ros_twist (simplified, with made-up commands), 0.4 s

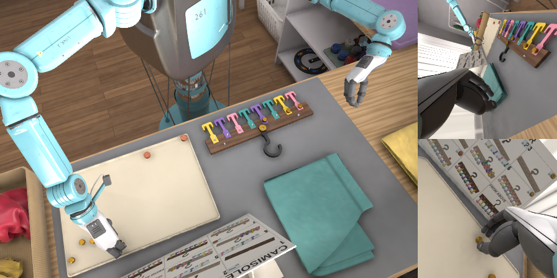R 324 -661 40, 0 0 -100, 95 -31 0, 21, tips 15 29 124, 24 65 125, 7 65 126. L 634 97 147, 44 -25 -86, 34 94 -10, 10, tips 15 -34 124, 21 -59 125, 4 -59 125. Base. Camera 651 -587 880, -34 35 -87, 77 63 -5

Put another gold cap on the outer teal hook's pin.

right_twist: {linear: {x: 0.002, y: -0.001, z: -0.021}, angular: {x: 0.00, y: 0.00, z: 0.00}}
right_gripper: {position: 0.021}
right_thumb: {thumb_x: 0.000, thumb_y: 0.000, thumb_z: 0.000}
right_index: {index_x: 0.000, index_y: 0.000, index_z: 0.000}
right_middle: {middle_x: 0.000, middle_y: 0.000, middle_z: 0.000}
left_twist: {linear: {x: 0.000, y: 0.000, z: 0.000}, angular: {x: 0.00, y: 0.00, z: 0.00}}
left_gripper: {position: 0.010}
left_thumb: {thumb_x: 0.000, thumb_y: 0.000, thumb_z: 0.000}
left_index: {index_x: 0.000, index_y: 0.000, index_z: 0.000}
left_middle: {middle_x: 0.000, middle_y: 0.000, middle_z: 0.000}
cmd_vel: {linear: {x: 0.000, y: 0.000}, angular: {z: 0.000}}
